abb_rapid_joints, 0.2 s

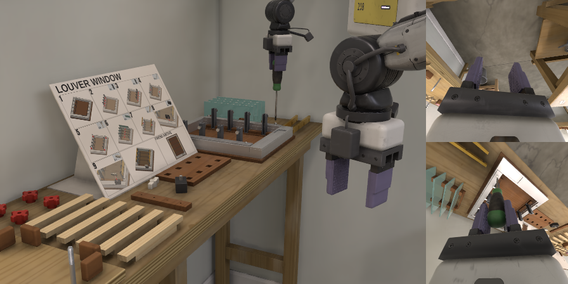R joints 11 124 -73 129 85 -25 4, 155 -556 243, 0 -1 -100, -21 98 -1, 29. L joints 32 92 -67 137 64 -66 86, 266 401 200, 0 1 -100, -58 82 0, 52. Torso joints 589. Base. Camera 527 1003 453, -10 -95 -28, -99 10 0
T_ROB_R: MoveAbsJ [11.1,124.1,-72.5,129.4,85.4,-25.4,3.6], vmax, fine, tool0;
T_ROB_R: g_MoveTo 28.7;
T_ROB_L: MoveAbsJ [32.0,91.5,-66.6,136.8,63.8,-66.3,86.4], vmax, fine, tool0;
T_ROB_L: g_MoveTo 51.7;
Set_torso [588.9];
Set_base [0.0,0.0,0.0];

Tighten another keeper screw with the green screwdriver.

T_ROB_R: MoveAbsJ [11.1,124.0,-72.5,129.3,85.1,-25.3,3.8], vmax, fine, tool0;
T_ROB_R: g_MoveTo 0.4;
Set_base [0.1,0.1,0.0];
